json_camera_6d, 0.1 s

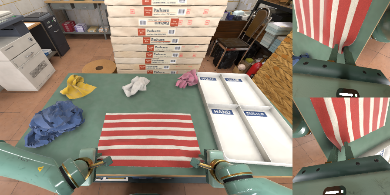R 242 271 515, 0 26 97, 4 -97 26, 20. L -208 267 518, 1 26 97, 3 97 -26, 20. Base. Head 0 48. Camera 1407, 0 -67 -74
{"right": {"position": [0.242, 0.271, 0.515], "rotation": [-0.999, -0.042, 0.013, 0.044, -0.966, 0.255], "gripper": 0.020}, "left": {"position": [-0.208, 0.267, 0.518], "rotation": [1.000, -0.027, 0.002, 0.026, 0.965, -0.259], "gripper": 0.020}, "base": [0.000, 0.000, 0.000], "head": [0.001, 0.836]}

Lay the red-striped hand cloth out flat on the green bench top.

{"right": {"position": [0.241, 0.271, 0.516], "rotation": [-0.999, -0.037, 0.018, 0.041, -0.966, 0.255], "gripper": 0.024}, "left": {"position": [-0.208, 0.266, 0.517], "rotation": [1.000, -0.028, 0.002, 0.027, 0.966, -0.258], "gripper": 0.023}, "base": [0.000, 0.000, 0.000], "head": [0.000, 0.836]}
